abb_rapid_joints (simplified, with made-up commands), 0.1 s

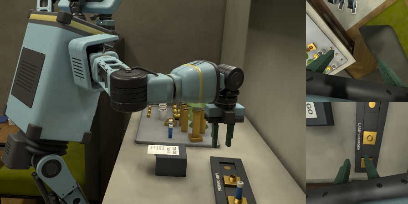R joints 117 115 -95 105 -93 94 -69, 228 -650 998, 0 -1 -100, 86 -51 1, 34. L joints 4 139 37 119 138 -79 47, 353 249 1214, 0 0 -100, 0 100 0, 110. Torso joints 468. Base. Camera -516 -1195 1382, 62 73 -28, 77 -64 4
T_ROB_R: MoveAbsJ [117.1,114.7,-94.9,105.0,-93.3,93.5,-69.0], v10, fine, tool0;
T_ROB_R: g_MoveTo 34.1;
T_ROB_L: MoveAbsJ [4.4,138.8,37.2,118.7,138.0,-79.5,46.6], v10, fine, tool0;
T_ROB_L: g_MoveTo 110.0;
Set_torso [467.7];
Set_base [0.0,0.0,0.0];

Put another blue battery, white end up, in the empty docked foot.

T_ROB_R: MoveAbsJ [118.3,114.0,-96.7,113.2,-92.9,93.5,-67.4], v400, fine, tool0;
T_ROB_L: MoveAbsJ [4.1,138.8,37.1,118.7,137.9,-79.3,46.6], v20, fine, tool0;
Set_base [0.0,0.2,0.0];
